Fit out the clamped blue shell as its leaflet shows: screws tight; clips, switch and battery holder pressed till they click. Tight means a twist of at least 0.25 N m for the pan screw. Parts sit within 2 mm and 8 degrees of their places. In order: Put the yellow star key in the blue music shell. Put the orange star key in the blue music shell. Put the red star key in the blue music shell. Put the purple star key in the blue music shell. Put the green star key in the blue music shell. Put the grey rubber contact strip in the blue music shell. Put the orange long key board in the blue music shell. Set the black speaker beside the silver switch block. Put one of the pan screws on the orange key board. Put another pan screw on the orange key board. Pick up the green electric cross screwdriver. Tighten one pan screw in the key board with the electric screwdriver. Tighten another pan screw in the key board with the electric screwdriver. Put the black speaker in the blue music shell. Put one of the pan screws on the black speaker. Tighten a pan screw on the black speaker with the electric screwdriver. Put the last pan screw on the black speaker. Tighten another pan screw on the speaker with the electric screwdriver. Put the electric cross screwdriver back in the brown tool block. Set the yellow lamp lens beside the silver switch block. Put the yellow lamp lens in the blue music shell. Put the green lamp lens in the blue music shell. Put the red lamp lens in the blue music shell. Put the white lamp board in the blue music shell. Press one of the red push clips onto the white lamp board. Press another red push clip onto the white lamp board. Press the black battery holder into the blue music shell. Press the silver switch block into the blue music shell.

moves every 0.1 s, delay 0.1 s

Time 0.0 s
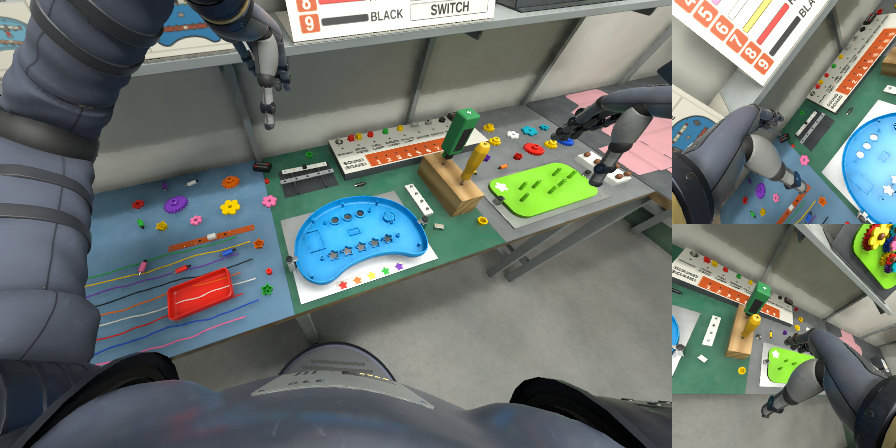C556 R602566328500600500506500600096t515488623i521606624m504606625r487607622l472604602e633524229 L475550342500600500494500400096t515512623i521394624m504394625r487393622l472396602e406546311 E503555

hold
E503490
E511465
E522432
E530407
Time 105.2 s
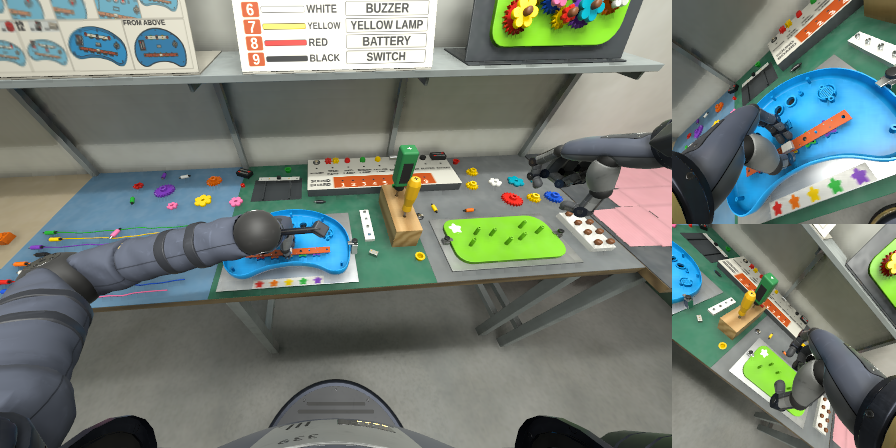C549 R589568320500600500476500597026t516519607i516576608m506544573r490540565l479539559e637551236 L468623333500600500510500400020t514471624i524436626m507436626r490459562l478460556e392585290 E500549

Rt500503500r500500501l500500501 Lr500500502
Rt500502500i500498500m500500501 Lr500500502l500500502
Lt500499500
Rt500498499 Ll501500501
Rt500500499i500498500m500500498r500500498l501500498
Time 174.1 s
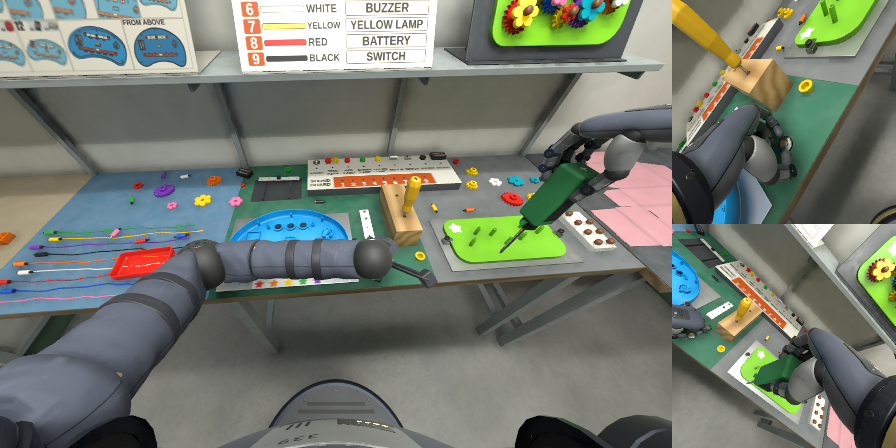C549 R589560320500600499478501597035t515521624i520571625m503571625r488571621l472567609e637549240 L529636326501600503457503410011t517472607i517434608m506457574r490460566l478461560e437595304 E500549

Lt500502499i500501499
Lt500501499i500503499m500500498r500500498l500500498
L499497500t500499499m500500497r500500497l501500497
L499491500500501500500i500503499m500500497
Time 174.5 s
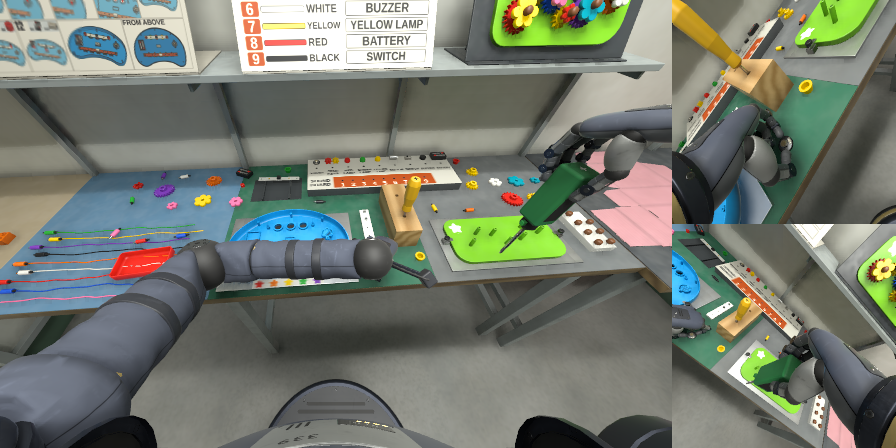C549 R589560320500600499478501597035t515521624i520571625m503571625r488571621l472567609e637549240 L529635326501600503457503410012t517473606i518436607m506457573r490460565l478461559e437595304 E500549

L498483501500505500500m500500497r500500497l501500497
L497477502500509500500m500500497r500499498l500499498
L494474504500513500500r500499498e485480509
L488472507500516500500
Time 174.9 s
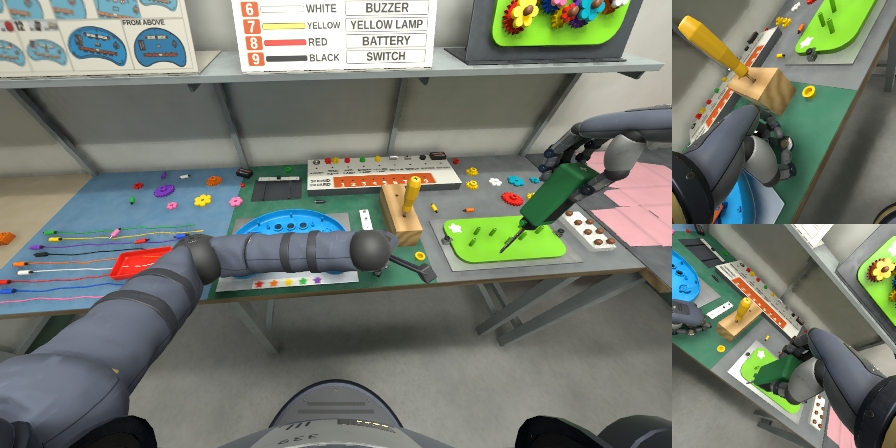C549 R589560320500600499478501597035t515521624i520571625m503571625r488571621l472567609e637549240 L528628327502600503449503414011t517472607i518436608m506456569r490460562l479460556e433589307 E500549

L482473511500517500500
L477477513499517500500
L474482515499518500500
L472486517500518500500
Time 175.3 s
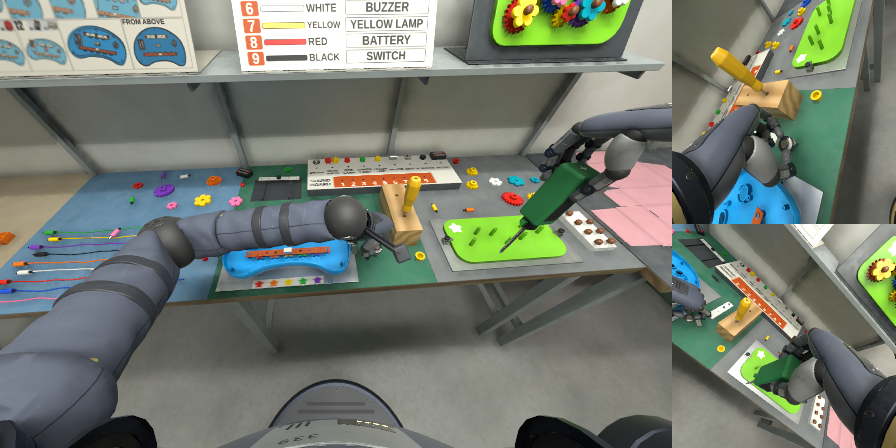C549 R589559320500600499478501597035t515521624i520571625m503571625r488571621l472567609e637549240 L520617331502600502429503429011t517472607i518436608m506457569r490459561l479460555e420581308 E500549

L470489519500518500500
L470491519500518499500
L470494519500517499500
L469498518500517500500
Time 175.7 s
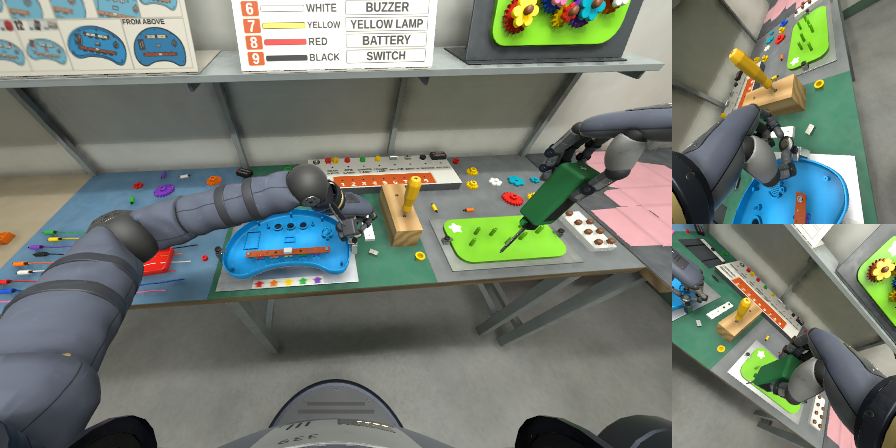C549 R589559320500600499478501597035t515521624i520571625m503571625r488571621l472567609e637549240 L508613339503600502413503451011t517472607i518436608m506457569r490459561l479460555e408576304 E500549

L470503518500518500500
L473509517500518500500
L478516514500517500500
L485521509500515500500
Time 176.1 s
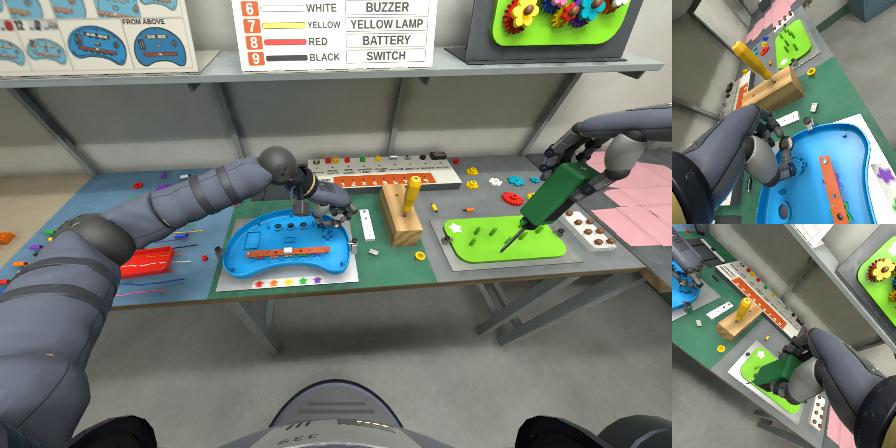C549 R589559320500600499478501597035t515521624i520571625m503571625r488571621l472567609e637549240 L496615347503600501403503475011t517472607i518436608m506457569r490459561l479460555e403577302 E500549

L492521505500512500500
L496517503500509501500
L498512501500506501500
L500508500
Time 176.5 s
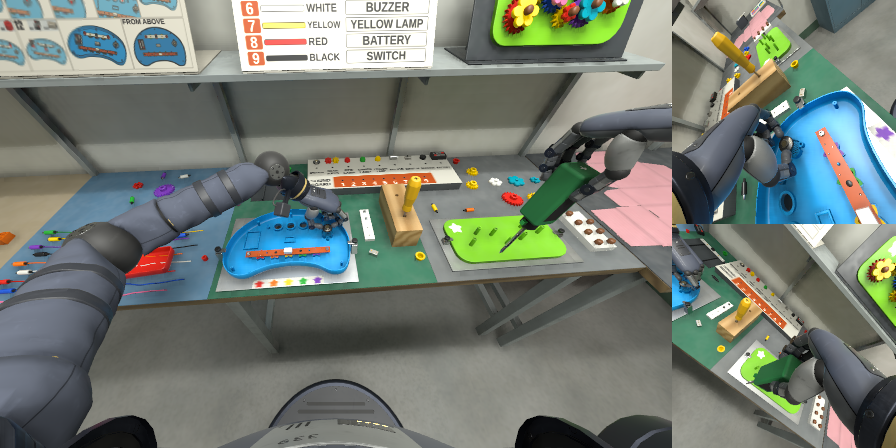C549 R589559320500600499478501597035t515521624i520571625m503571625r488571621l472567609e637549240 L493622349503600500401503490011t517472607i518436608m506457569r490459561l479460555e405580301 E500549

L500505500
hold
hold
hold
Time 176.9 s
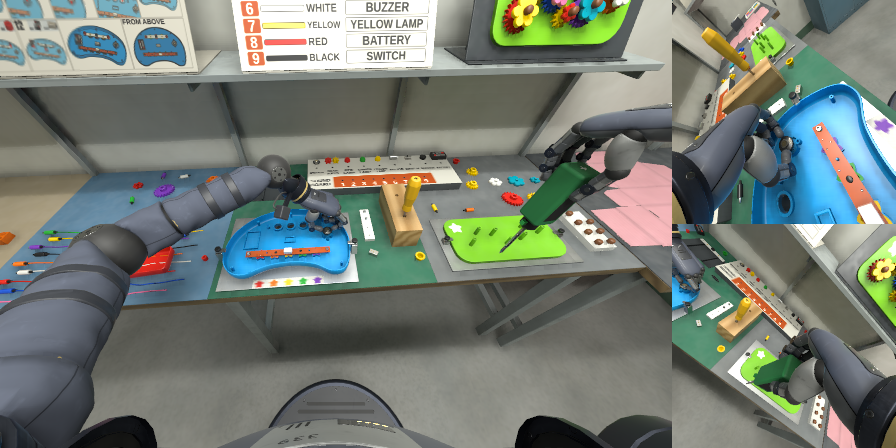C549 R589559320500600499478501597035t515521624i520571625m503571625r488571621l472567609e637549240 L493625349503600500400503492011t517472607i518436608m506457569r490459561l479460555e405581301 E500549

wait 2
L499500500501501501500
L499501501501502503500
L500502501e503495503
L500503500
hold
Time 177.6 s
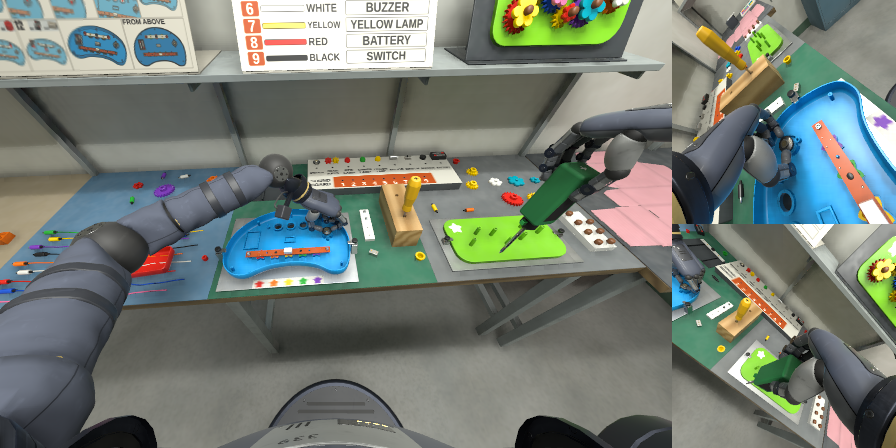C549 R589559320500600499478501597035t515521624i520571625m503571625r488571621l472567609e637549240 L493626350500600501400500494011t517472607i518436608m506457569r490459561l479460555e406580302 E500549

hold
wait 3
Lt500499499i500502499
Lt500501500i500501500
Lt500502500i500498500
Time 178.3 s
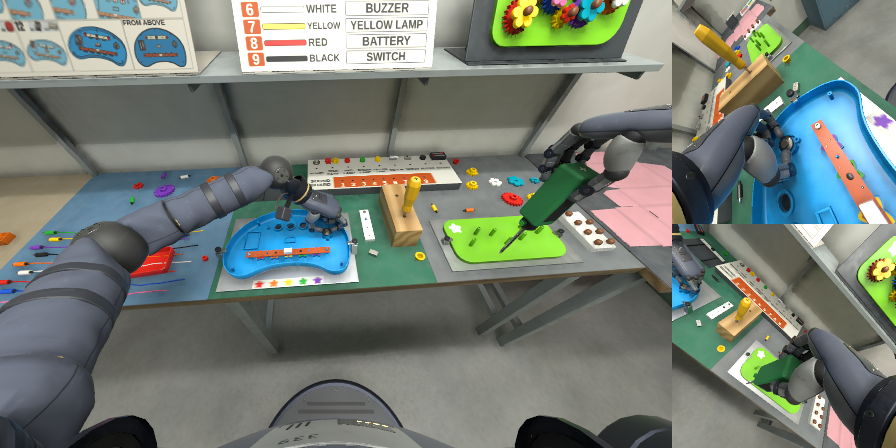C549 R589560320500600499478501597035t515521624i520571625m503571625r488571621l472567609e637549240 L492626350500600501400500494011t517472607i518435608m506457569r490459561l479460555e406580302 E500549

Lt500503500i500497500
Lt500502500m500500501r500500501l500500501
Lm500500503r500500502l500500502
Rt504543482i500476493r500493498 L500497500m500500504r500501503l500501503
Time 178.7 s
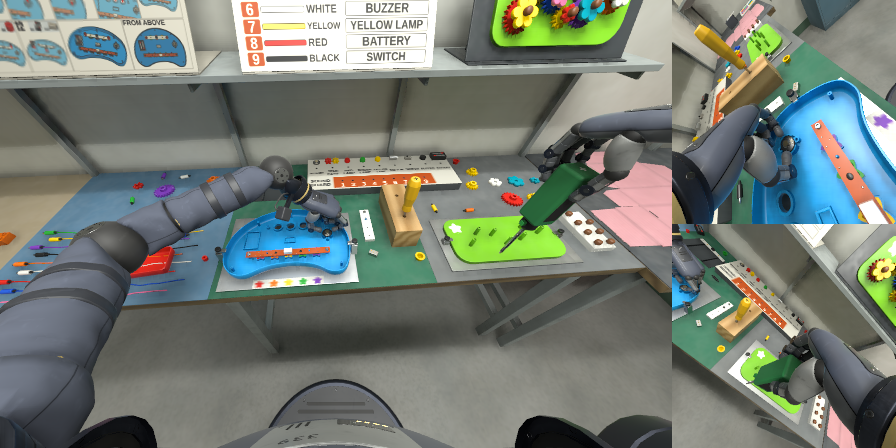C549 R589560320500600499478501597035t515521624i520571625m503571625r488571621l472567609e637549240 L492626350500600501400500494015t517475607i518433608m506457569r490459562l478460556e406580302 E500549

L500492500m500500504r500500502
L500488499i500499500r500500502
L500487499t500499500r500500502l501500501
L500489499m500500501
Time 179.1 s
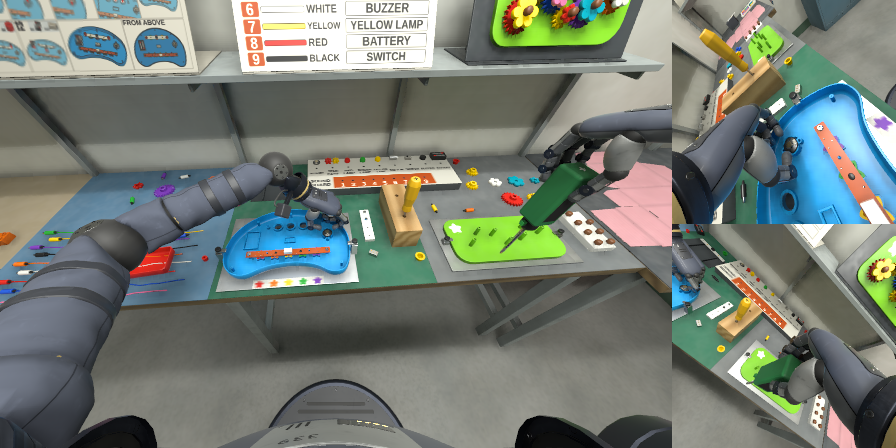C549 R589560320500600499478501597035t516521624i521571625m503571625r487571621l472567609e637549240 L493623350500600501400500494015t517475607i518432608m506457573r490460565l478461558e406578303 E500549

L500493500
Ll500500501
L500498500
L500499500
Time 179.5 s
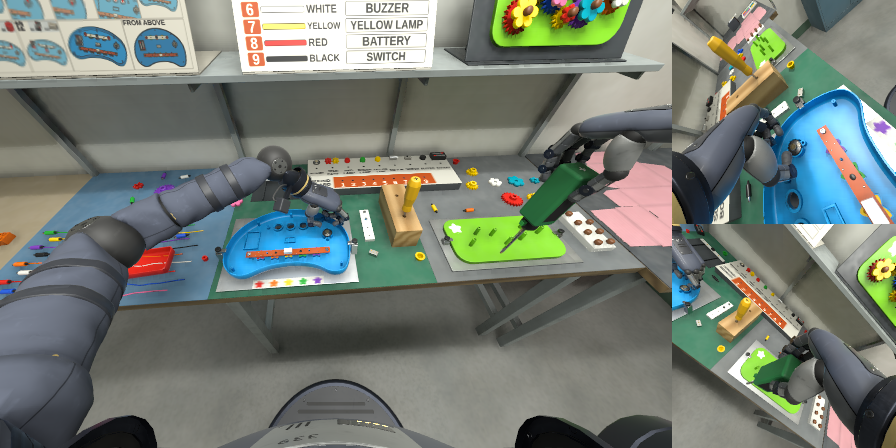C549 R589560320500600499478501597035t516521624i521571625m503571625r487571621l472567609e637549240 L493620350500600501400500494015t517474607i517432608m506457574r490460566l479461559e406578303 E500549

hold
hold
hold
L502498501500498500500t500495500i500505500
L505495503500495499500
